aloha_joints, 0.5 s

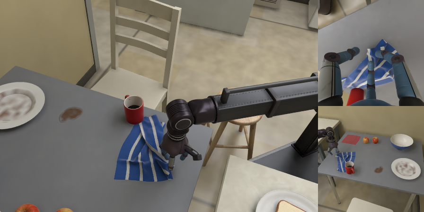R joints 10 158 158 0 -90 -5, 796 -130 49, 0 0 -100, 100 -9 0, 37, tips 0 -39 146, 18 10 148, -18 10 148. Torso joints 545. Camera 1090 312 897, -31 -60 -73, -91 41 5
[0.171, 0.158, 0.158, -0.004, -1.568, -0.080, 0.26, 0.000, -0.039, 0.146, 0.018, 0.010, 0.148, -0.018, 0.010, 0.148, 0.545]

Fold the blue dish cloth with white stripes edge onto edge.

[0.172, 0.158, 0.158, -0.003, -1.558, -0.072, 0.20, 0.000, -0.039, 0.146, 0.012, 0.007, 0.147, -0.012, 0.007, 0.147, 0.545]
